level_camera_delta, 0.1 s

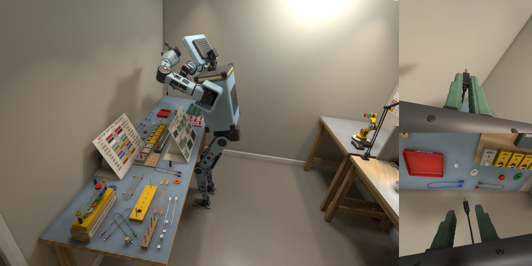R -182 658 1964, -52 84 -15, 23 -3 -97, 32. L -285 379 2006, -58 25 78, 77 -15 62, 11. Base. Camera 995, 4 49 87, 100 -8 0

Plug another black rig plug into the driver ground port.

R498505497504500500500 L501500500500500500489 B500500500
